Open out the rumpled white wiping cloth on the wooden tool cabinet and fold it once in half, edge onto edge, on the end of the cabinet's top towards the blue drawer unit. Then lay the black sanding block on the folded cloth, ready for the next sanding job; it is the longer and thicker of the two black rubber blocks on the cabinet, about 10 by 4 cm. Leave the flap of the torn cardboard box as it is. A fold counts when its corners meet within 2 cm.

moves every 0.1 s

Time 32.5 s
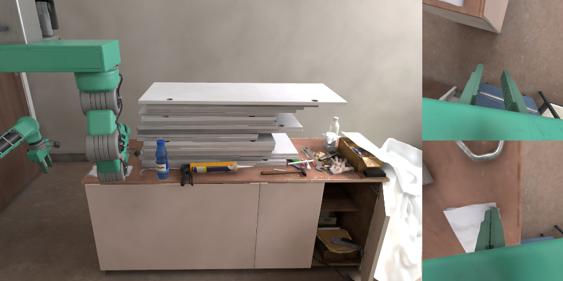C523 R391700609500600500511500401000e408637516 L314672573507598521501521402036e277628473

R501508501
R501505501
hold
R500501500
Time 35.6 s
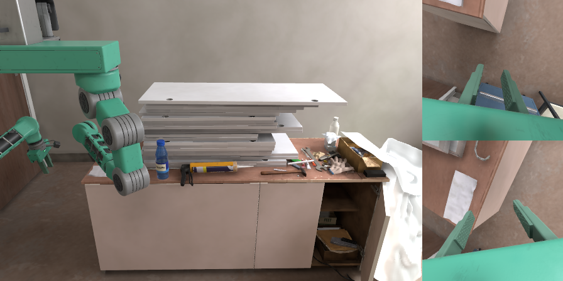C523 R385669575519589541564520426087e436627482 L314672573507598521501521402036e277628473

R498493489504494497500
R499497495502497499500
Re500516503
Re496518503
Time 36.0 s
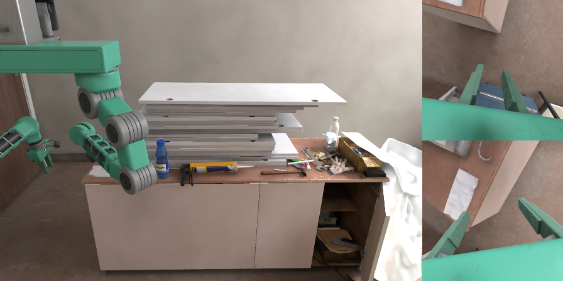C523 R385668573519588544568521430104e442626482 L314672573507598521501521402036e277628473

Re496516504
hold
R500500500
hold
B500498500
B499495500
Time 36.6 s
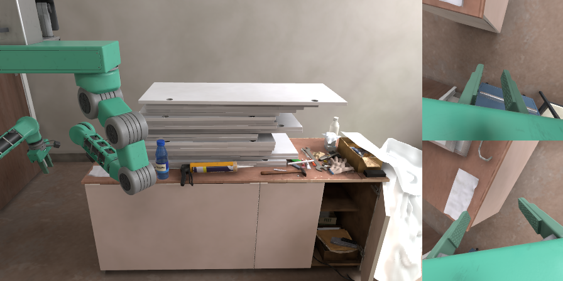C523 R385668573519588544568521429104e442626482 L314672573507598521501521402036e277628473

B499491500
B499487500
B498483500
B497480500
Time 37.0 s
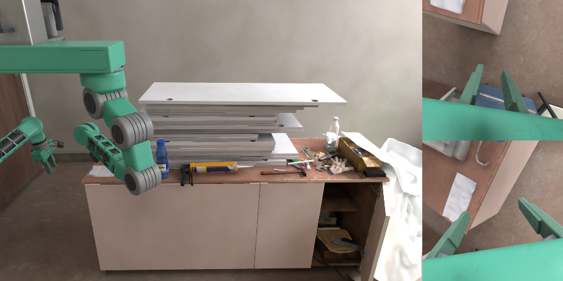C523 R390668573519588544568521429104e447626481 L319672573507598521501521402036e282628472

B497476500
B497473500
B497470500
B496467500
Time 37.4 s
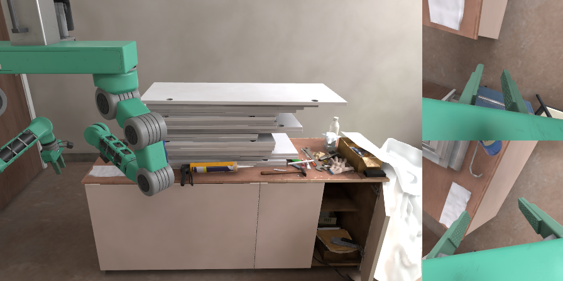C523 R402668572519588544568521429104e459626480 L331672571507598521501521402036e294628471

B495463499
B495460499
B495457500
B495454500
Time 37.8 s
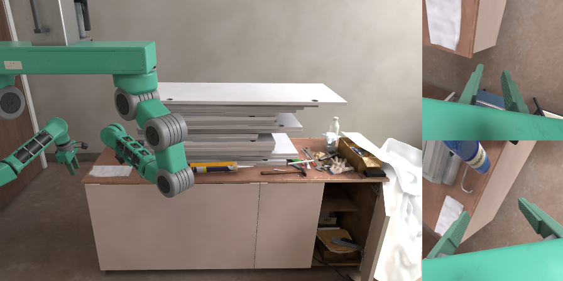C523 R420668569519588544568521429104e476626478 L349672569507598521501521402036e312628469

B494450500
B494448500
B494445500
B493443499
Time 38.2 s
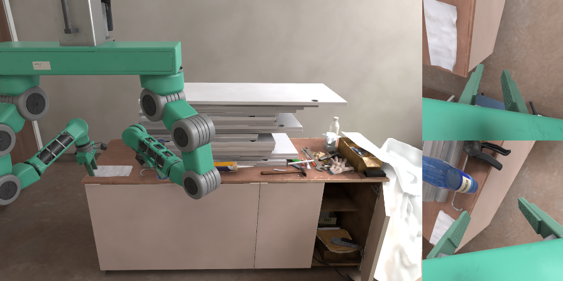C523 R443668567519588544568521429104e499626476 L372672567507598521501521402036e335628467

B493440499
B493438500
B492436500
B492436500
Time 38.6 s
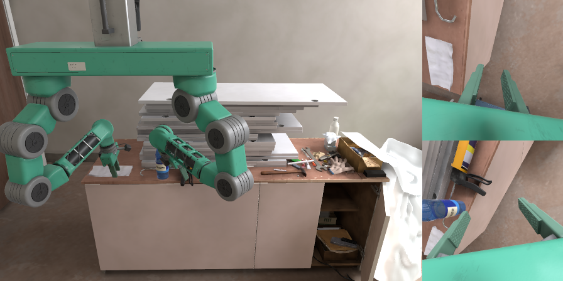C523 R467668565519588544568521429104e526626472 L396672565507598521501521402036e362628464

B492433500
B492432499
B492429499
B492429500
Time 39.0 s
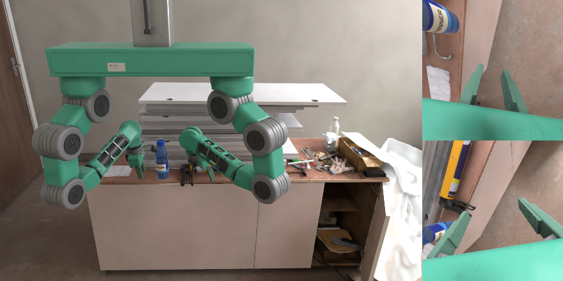C523 R501668561519588544567521429104e557626469 L430672561507598521500521402036e392628461

B491427500
B491427500
B491427499
B491426499
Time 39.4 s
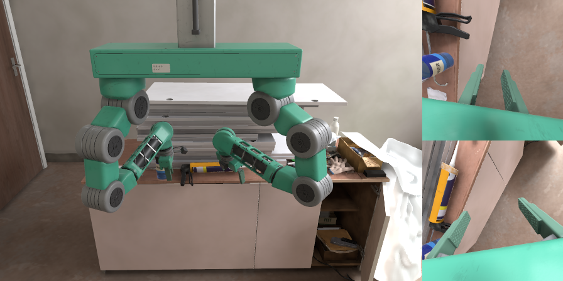C523 R533668557520588544567521429104e589626465 L462672557507598521500521402036e424628457

B491425500
B492425500
B492426500
B491426499
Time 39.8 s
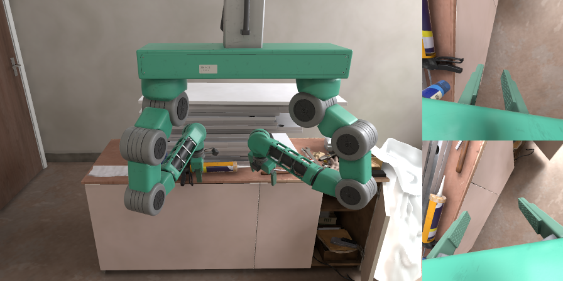C523 R567668553520588544567521429104e622626462 L496672554507598521500521402036e457628454

B491427499
B491428500
B491429500
B492428500
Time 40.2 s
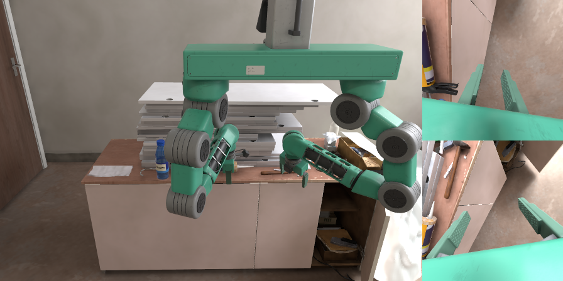C523 R599668550519588544567521429104e655626457 L528672550507598521500521402036e490628450

B492431499
B492431499
B492433500
B492434500
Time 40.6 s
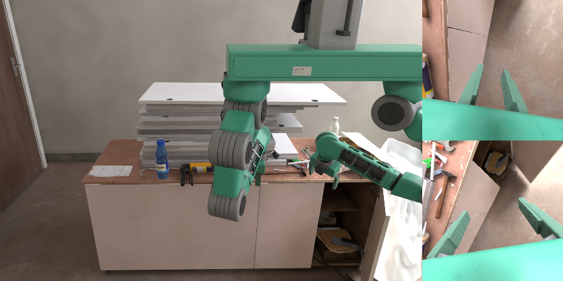C523 R629668546520588544567521429104e685626454 L558672547507598521500521402036e520628447

B493437500
B493439500
B493441500
B493444499
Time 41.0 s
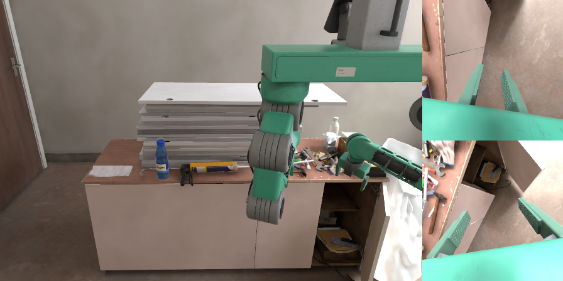C523 R657668543520588544567521429104e712626451 L586672543507598521500521402036e548628444

B493446499
B494449500
B495451500
B495454500
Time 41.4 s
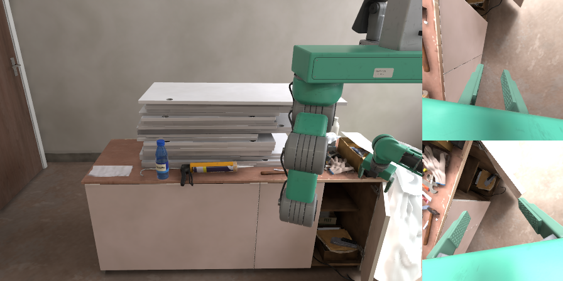C523 R680668540520588544567521429104e735626448 L609672541507598521500521402036e571628441

B495457500
B495460500
B495463499
B496467499
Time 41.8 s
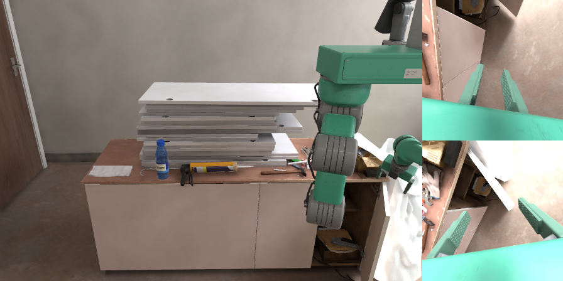C523 R698668538520588544567521429104e753626446 L627672539507598521500521402036e589628439

B497470500
B497474500
B497477500
B498481500
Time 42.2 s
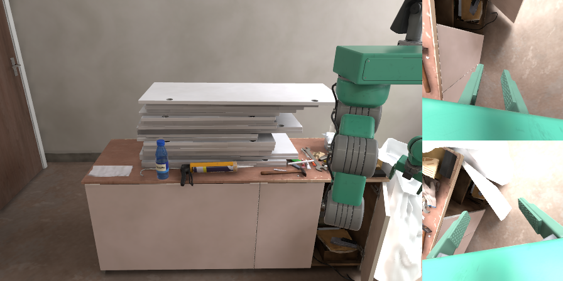C523 R710668537520588544567521429104e765626444 L639672537507598521500521402036e601628438

B498484500
B498488500
B499491500
B500495500
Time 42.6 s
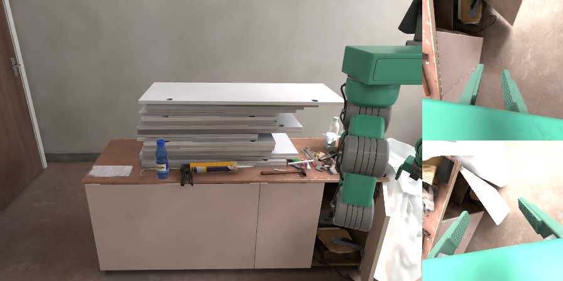C523 R716668536520588544567521429104e771626444 L645672536507598521500521402036e606628437

hold
hold
hold
hold
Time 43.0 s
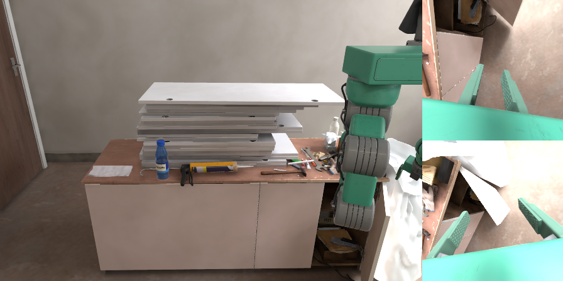C523 R716668536520588544567521429104e771626444 L645672537507598521500521402036e607628437

hold
hold
hold
R500502506501498499500e499496499 Le500492499
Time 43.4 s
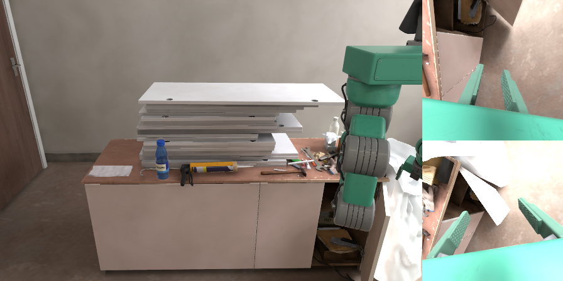C523 R716668536520588544567521429104e771626444 L645672537507598521500521402036e607628437

R501504513503495497500e496501499 Le500491499
R502506522506492495500
R502508530507489493500
R501509534508488493500
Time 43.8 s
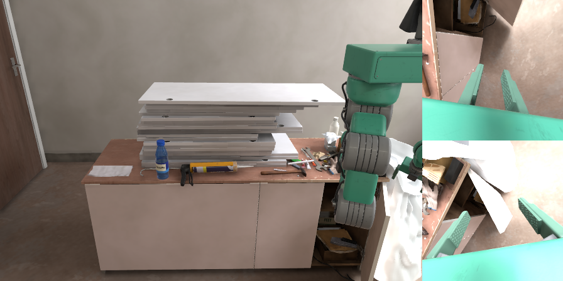C523 R717670545520583552576520438104e768628443 L645672537507598521500521402036e606626437

R502510536509487493500
R502509535509487492500
R502509535509487492500
R501509536509487492500
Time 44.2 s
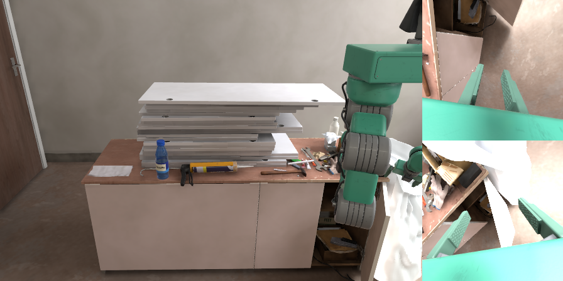C523 R718675561518573566589517457104e762632443 L645672537507598521500521402036e606626436

R501509535509487492500
R501509535510486493500
R500510535509486493500
R500512534508488493500
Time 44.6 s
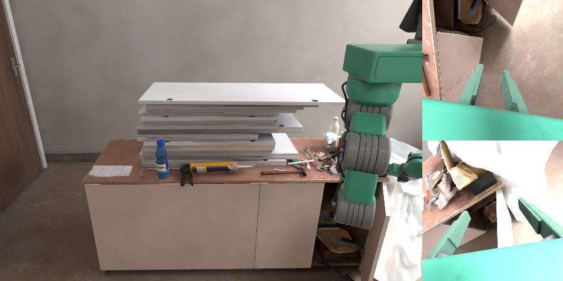C523 R718679576511562577597511478104e756635444 L645672537507598521500521402036e606626436

R500515535508489493500
R500518534508489494500
R501519531507490494500
R501515524505493496500
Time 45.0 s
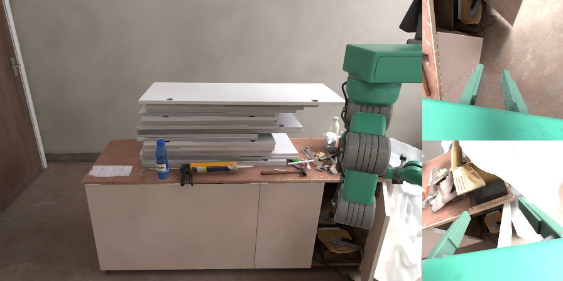C523 R718687591504553585600502494104e749639450 L645672537507598521500521402036e606626436

R500510516503495498500
R500504508502497499500
hold
hold
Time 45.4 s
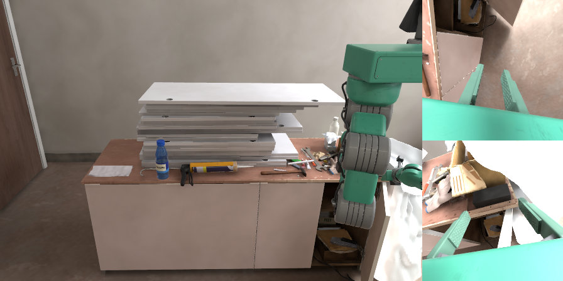C523 R718690595501550587600500499104e747641452 L645672537507598521500521402036e606626436

hold
R499502504500501500500
R499505508500502500500
R498508513500502500500
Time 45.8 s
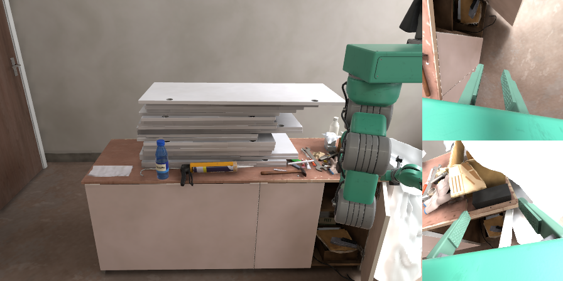C523 R718691597502550587600500498104e746641454 L645672537507598521500521402036e606626436

R498509517500502500500
R499507518500502500500
R501504518
R501503517
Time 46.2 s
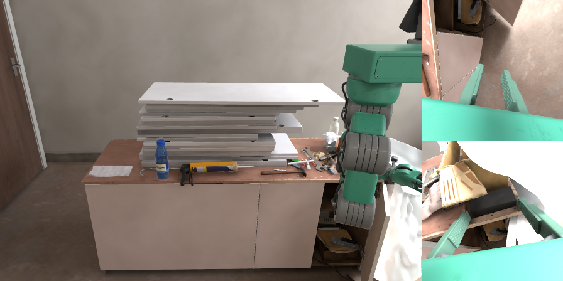C523 R718694605504550587600500495104e743643461 L645672537507598521500521402036e606626436

R501501515
R500500511
R500500507
R501501503
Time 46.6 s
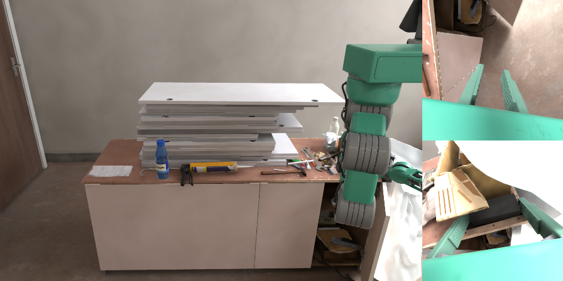C523 R718694610504550587600500495104e742644466 L645672537507598521500521402036e606626436

R501501501
R500500500
R500499500500500500479
hold
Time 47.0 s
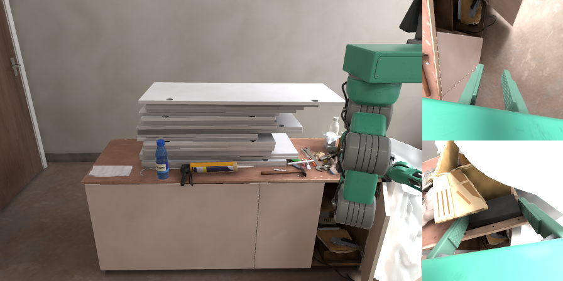C523 R718694610504550586600500495104e742644466 L645672537507598521500521402036e607626436

R500500500
hold
hold
hold
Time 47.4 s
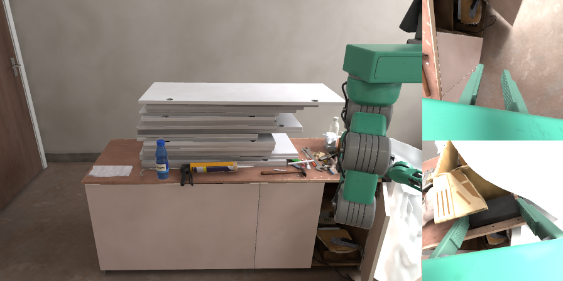C523 R718694610504550586600500495096e742644466 L645672537507598521500521402036e607626436

hold
hold
hold
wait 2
R500499499
